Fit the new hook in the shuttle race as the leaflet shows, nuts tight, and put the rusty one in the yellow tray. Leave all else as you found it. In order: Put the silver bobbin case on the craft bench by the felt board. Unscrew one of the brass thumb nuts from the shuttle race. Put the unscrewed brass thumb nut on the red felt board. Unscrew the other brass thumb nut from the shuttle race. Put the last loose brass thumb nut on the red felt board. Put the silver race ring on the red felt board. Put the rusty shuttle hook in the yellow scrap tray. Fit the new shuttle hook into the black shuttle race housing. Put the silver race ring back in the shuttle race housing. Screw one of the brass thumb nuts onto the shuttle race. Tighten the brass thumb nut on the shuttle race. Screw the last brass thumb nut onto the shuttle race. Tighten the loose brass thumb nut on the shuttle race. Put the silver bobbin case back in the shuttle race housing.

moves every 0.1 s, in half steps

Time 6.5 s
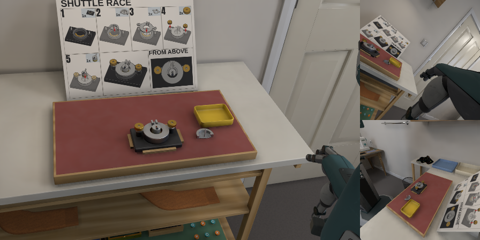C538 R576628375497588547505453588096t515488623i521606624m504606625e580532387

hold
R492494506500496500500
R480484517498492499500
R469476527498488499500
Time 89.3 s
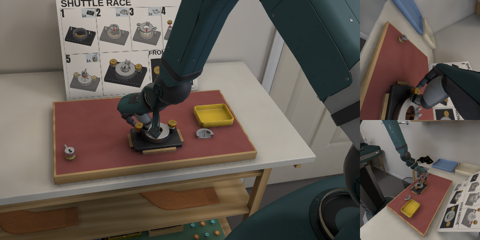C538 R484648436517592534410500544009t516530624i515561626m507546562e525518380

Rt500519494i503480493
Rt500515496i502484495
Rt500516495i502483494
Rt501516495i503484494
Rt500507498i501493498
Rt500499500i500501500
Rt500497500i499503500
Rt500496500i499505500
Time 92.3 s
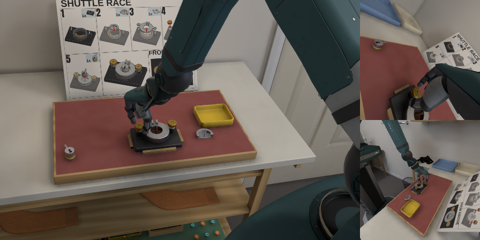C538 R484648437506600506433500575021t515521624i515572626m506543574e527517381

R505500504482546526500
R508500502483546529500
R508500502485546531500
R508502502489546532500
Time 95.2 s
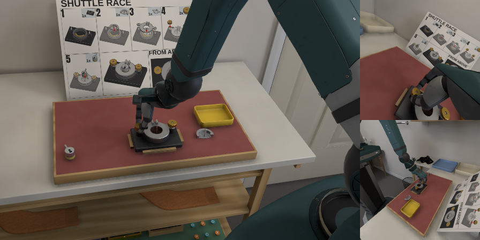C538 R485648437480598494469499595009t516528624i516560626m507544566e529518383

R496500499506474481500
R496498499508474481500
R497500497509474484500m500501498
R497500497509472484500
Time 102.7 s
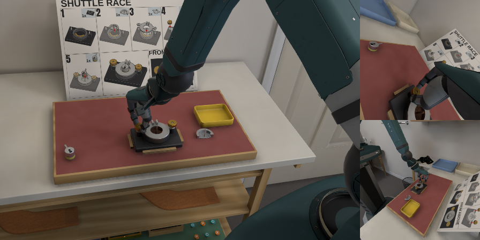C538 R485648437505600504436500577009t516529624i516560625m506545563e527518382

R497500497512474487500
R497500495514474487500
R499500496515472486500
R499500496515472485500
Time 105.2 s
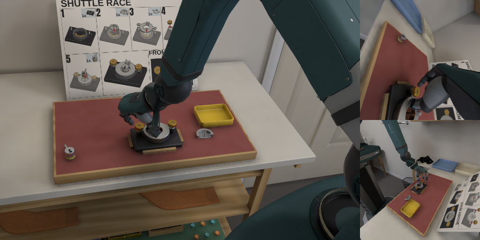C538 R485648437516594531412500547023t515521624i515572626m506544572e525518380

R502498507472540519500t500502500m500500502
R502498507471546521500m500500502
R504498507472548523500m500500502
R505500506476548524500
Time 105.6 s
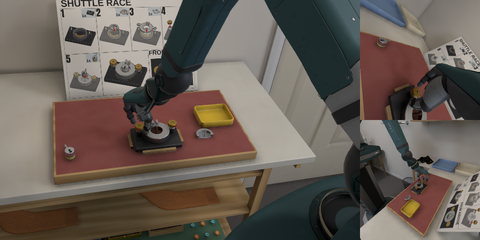C538 R485648437507599507432500573021t515522624i515572625m506544574e527517381

R505500506478548527500
R505500504481548528500
R507500504483548530500
R508500502487548532500
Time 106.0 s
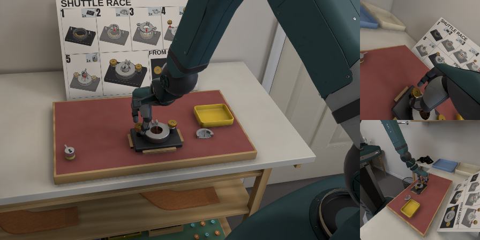C538 R485648437487599495460500592021t515522624i515572625m506544574e528518382

R508500500488548534500
R509502498490544535500
R506502500493536531500
R506502500496524522500
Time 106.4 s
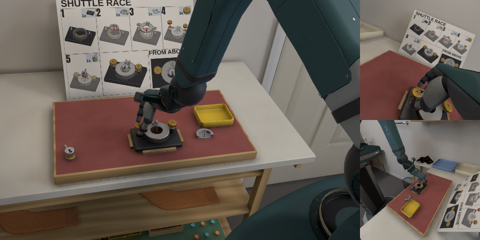C538 R485648437465594495486500599021t515522624i515572625m506544574e529519384

R504500501499512510500
R502500501
hold
hold
Rt500504500i500495500
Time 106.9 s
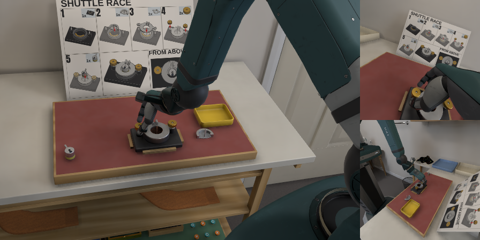C538 R485648437461592497491500600021t515522624i515572625m506544574e529519384

R500500500500500500500
Rt500504500i500495500
Rt500504500i500495500
Ri500495500
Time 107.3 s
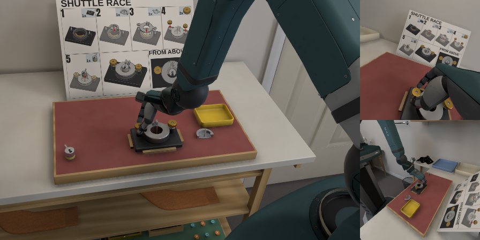C538 R485648437461592497491500600014t515526624i515566626m506544574e529519384

Rt500499500i500495500
Ri500494500
Ri501494500
R500500500501496496500t500507499i501493498
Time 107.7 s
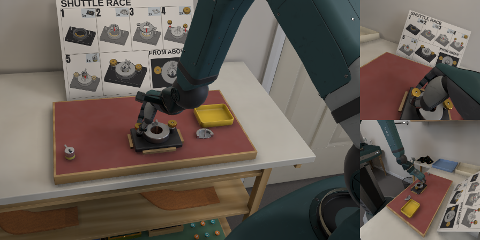C538 R485648437461592497491500600013t515525624i515562626m506544574e529519384

R498500499500490492500t501519495i503483493m500500497
R496498499502484486500t503530490i505473487
R496498499504478480500t503531488i506471485m500500497
R496498499504474478500t503532488i506470485m500500497
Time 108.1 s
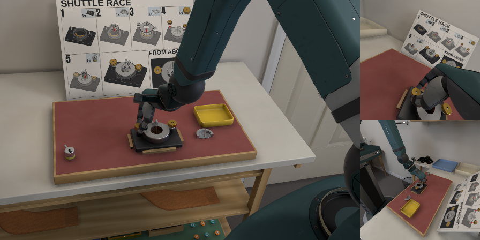C538 R485648437470595495481499598009t515528624i516560625m506544572e529518384

R496498501504474478500m500500497
R496498499506474479500m500500497
R496498499507472481500m500500497
R496498499507472481500
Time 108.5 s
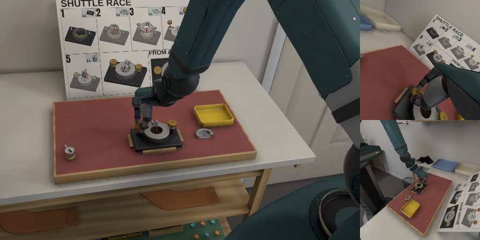C538 R485648437487599495460500592009t516528624i516560625m506544568e529518383

R496498499508474481500m500500497
R497500497509474484500
R497500497511474484500m500500497
R499498498511474484500
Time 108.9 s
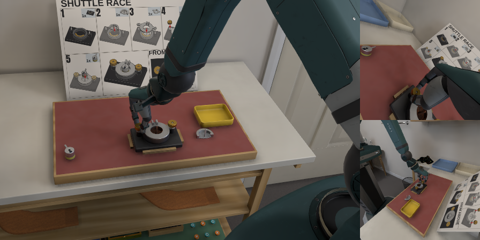C538 R485648437499600500444500583009t516528624i516560625m507544565e528518382

R499500498511474484500
R499500498513474485500m500501498
R499500496513472485500
R499500496513472485500
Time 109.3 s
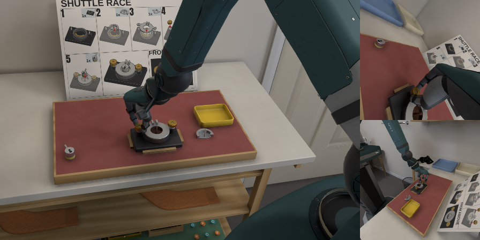C538 R485648437508599508431500572009t516528624i516560625m507545563e527518381

R499500496514474487500
R499500496516474488500
R499500496516474488500
R499500496518474489500
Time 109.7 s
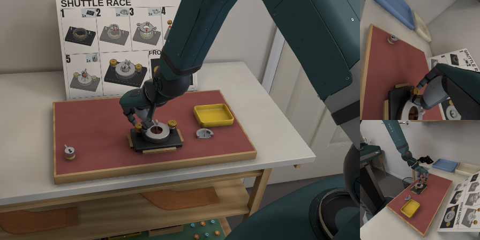C538 R484648437515596522417500556009t516528624i516560625m507545563e526518381

R500502494520474489500
R502502494518476489500
R501502496515480490500
R501502496512486493500
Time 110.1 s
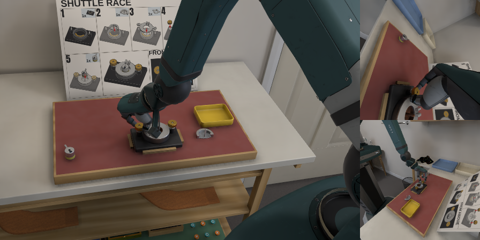C538 R484648437517592536409500542009t516529624i516560625m507545563e525518380

hold
R502500499
R502500499500500500500
hold
Rt500516495i503484494
Rt501500500i500499500
Rt500498500i500502500
Rt500496500i499503500
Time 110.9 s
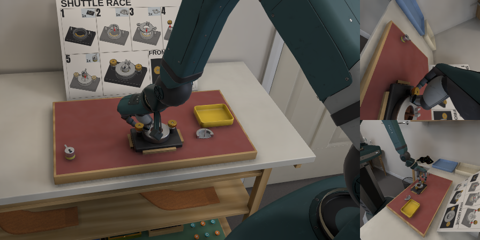C538 R484648436517591538408500540012t516527624i515563626m507545563e525518380

Rt500491500i500509500m500500502
Rt499491500i500510499m500497504
Ri500507500m500499505
Rt499498500m500498508
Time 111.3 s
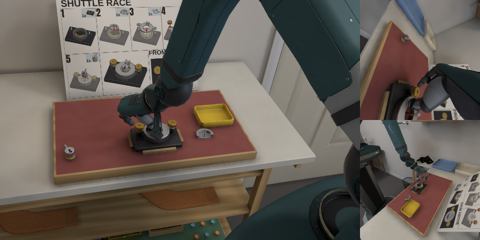C538 R485648436517591538409500540024t516519624i515572625m507543566e525518380

Rt500502500m500500506
Rt500503500i500499500m500500506
Rt500503500
hold
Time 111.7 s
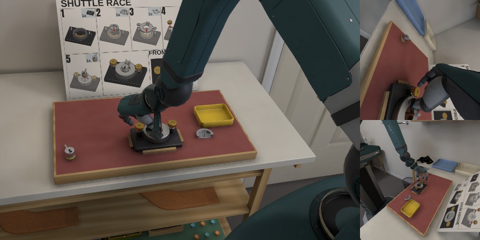C538 R484648436517591538409500540022t516520624i515572626m507543573e525518380

hold
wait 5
R501498502493508504500
R501498504485518508500
R501498504480526511500
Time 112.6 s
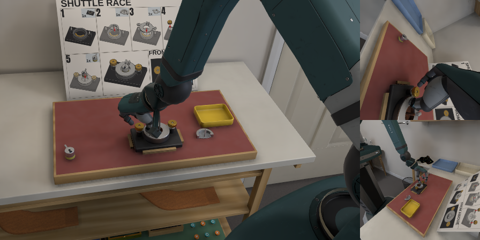C538 R484648437517593533411500546021t515522624i515572625m507543574e525518380

R501500504477530514500
R503498505477534516500
R503498505479536517500
R503498505480534517500
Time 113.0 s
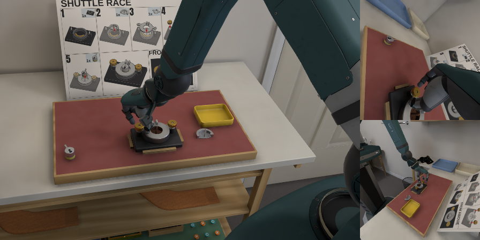C538 R485648437512598514424500565021t515522624i515572625m507543574e526517381

R503500505483532516500
R503500503485530514500
R503500503490524514500
R501498502495514509500
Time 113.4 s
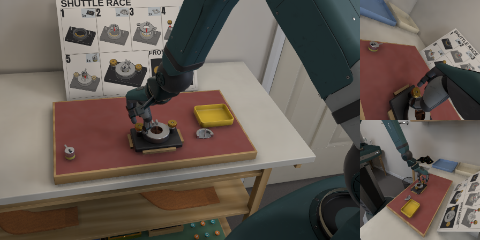C538 R485648437503600502439500579021t515522624i515572625m507543574e527517382

hold
R500500500500500500500
hold
Rt500494500i500506500
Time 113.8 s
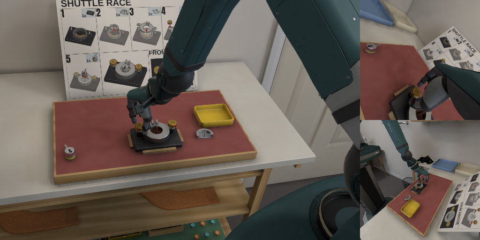C538 R485648437501600501441500581021t515522624i515572625m507543574e527518382

R503500497t500482500i500518500
R507500492500502500500t500476500i500523500
R509498490t500481500
R509498490499502502500
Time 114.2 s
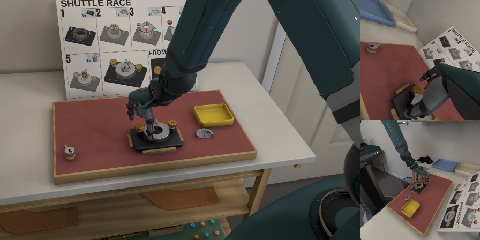C538 R486648436501600501441500581053t515501625i515594626m507543574e528517381

R507500490
R507500492
R507500492498502499500
R509500490
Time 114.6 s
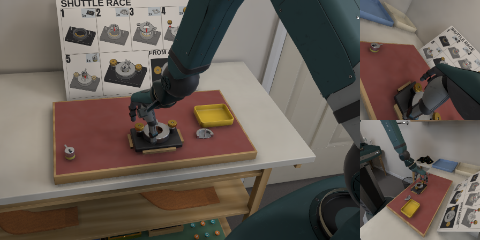C538 R487648434500600501442500582058t515497624i515596626m507543574e528516381

R509500490499502502500
R507500492
hold
R502502499
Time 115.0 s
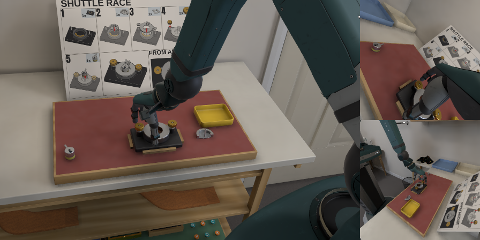C538 R488648432500600501443499582058t515497624i515596626m507543574e529515380

hold
hold
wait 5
R502498494
R503500488
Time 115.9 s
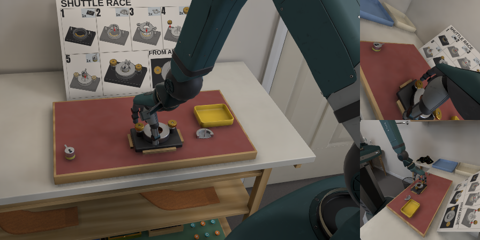C538 R489648432500600500443499582058t515497624i515596626m507543574e529515380

R501500488
R497500489500498500500
R495500490
R495500490500498500500
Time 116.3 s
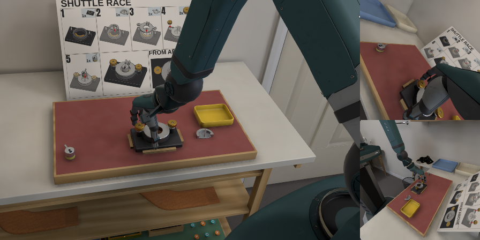C538 R488648429500600500442499582058t515497624i515596625m507543574e528515380

R495500490500498500500
R495498488
R498498487500498500500
R500498487
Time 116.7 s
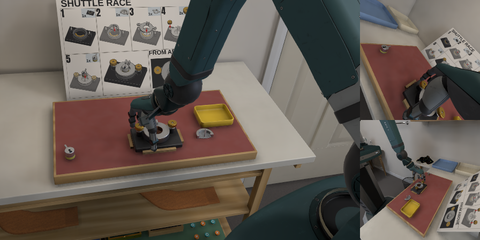C538 R488648427500600501441499581058t515497624i515596625m507543574e528514379

R501500488
R503500488
R505500489
R507500490
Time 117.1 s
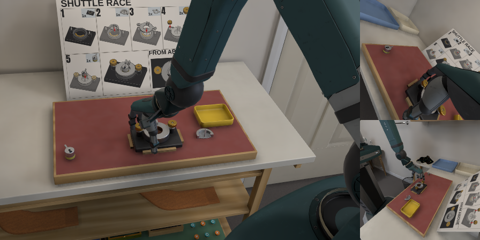C538 R488648425499600500441499581058t515497624i516597625m507543574e528513378

R509500490
R509500492
R510500493i499498500
R512500495
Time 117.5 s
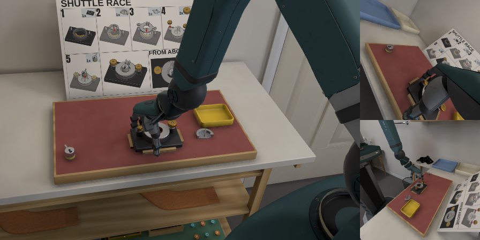C538 R490648423499600500441499581058t515497624i516596625m507543574e528513378

R513500498
R513500500498502499500
R514500502i498500500
R513500504500504500500
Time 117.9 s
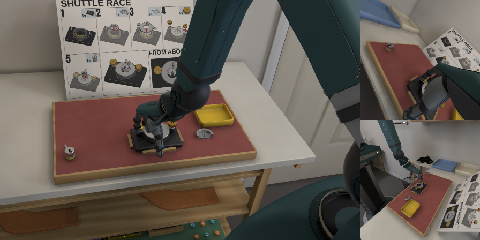C538 R492648422500600500441500581057t515497624i517595626m507543574e529512378

R515500506
R514500508500504500500i497501499
R514500510i497503499
R510500509500504500500
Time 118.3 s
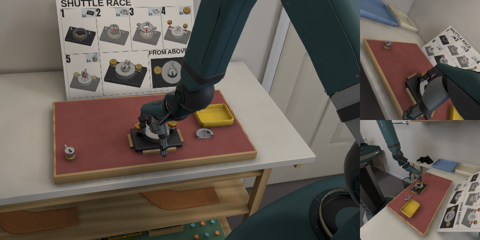C538 R494648423500600500443500582056t515497624i514593626m507543574e530512378

R510500509i499504499
R507498512500504500500i500505499
R506498514
R504498514i500506499
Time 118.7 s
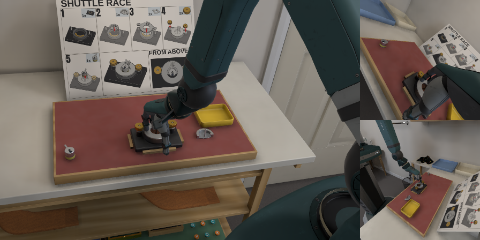C538 R496648425500600500445500583056t515497624i514593625m507543574e531512379

R500500513500502500500
R499500512i501505499
R499500512
R497500512
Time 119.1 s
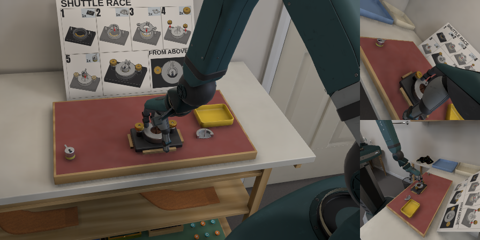C538 R496648428500600500445500584059t515497624i514598625m507543574e531513380

R495500511i502502500
R493500510
R493500508
R491500508i501499501
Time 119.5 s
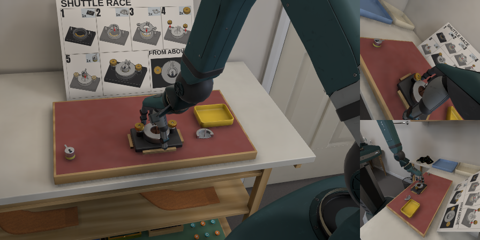C538 R494648430500600500445500584059t515497624i515599625m507543574e531513380

R490500507i500498501
R490500505i500497501
R491500504500498500500
R489500503
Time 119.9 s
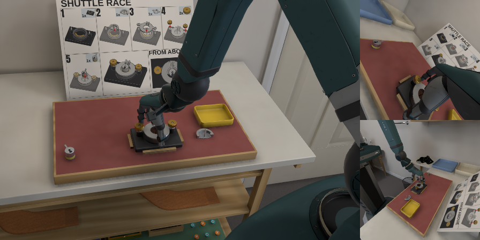C538 R492648431500600500445500583058t515497624i516597626m507543574e530514380

R487500500500498500500i500499500
R488500499500498500500
R488500497
R490498497500498500500
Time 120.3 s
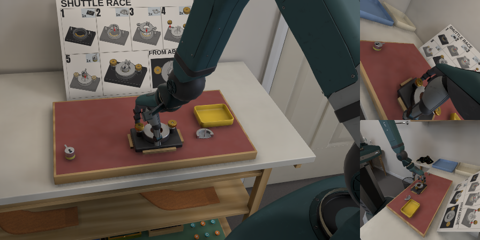C538 R490648431500600500444500583058t515497624i515596626m507543574e529515380

R491498504
R491498510
R493500508
hold
